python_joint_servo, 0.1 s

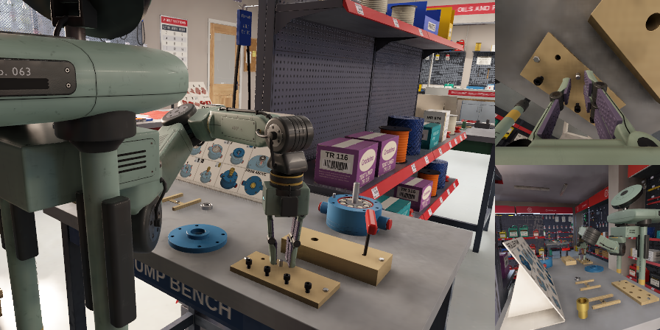R joints -34 108 67 136 -119 -93 31, 455 -193 41, 1 0 -100, 67 -74 0, 22. Torso joints 592. Base. Camera -161 -561 399, 78 58 -24, 61 -79 3
arm.servo_j([-0.586, 1.880, 1.164, 2.369, -2.069, -1.617, 0.546])
arm.gripper.move(0.022)
torso.move(0.592)
base.move(0.000, 0.000, 0.000)

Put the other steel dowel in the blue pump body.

arm.servo_j([-0.586, 1.869, 1.183, 2.382, -2.050, -1.606, 0.541])
arm.gripper.move(0.020)
